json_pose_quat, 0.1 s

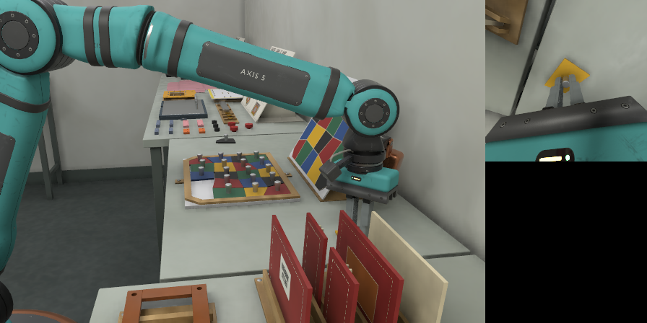R 830 97 21, 0 0 -100, -86 50 0, 13. Camera 744 -624 383, -16 94 -31, 99 17 -1
{"arm": {"position": [0.830, 0.097, 0.021], "rotation": [0.002, -0.498, 0.867, 0.000], "gripper": 0.013}}

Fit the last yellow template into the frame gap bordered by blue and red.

{"arm": {"position": [0.828, 0.097, 0.027], "gripper": 0.000}}
